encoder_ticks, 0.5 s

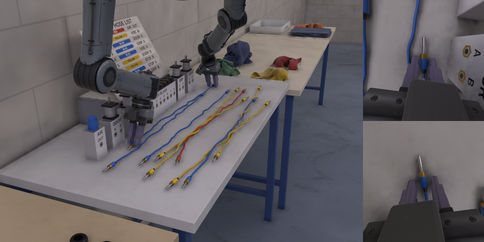R joints 22 22 6 37 -2 -51 59, 495 -578 18, 12 -32 -94, -94 -35 0, 30. L joints 0 16 -69 87 39 -93 140, 209 106 18, -6 34 -94, 94 34 6, 19. Torso joints 693. Base. Camera -893 809 625, 71 -60 -38, -65 -76 -3
2303,2303,2118,2465,2020,1468,2715,30,2049,2228,1268,3040,2494,988,3636,19,693,0,0,2048

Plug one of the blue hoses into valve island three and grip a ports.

2303,2303,2118,2465,2020,1468,2715,3,2048,2228,1268,3040,2494,988,3636,3,693,0,0,2048
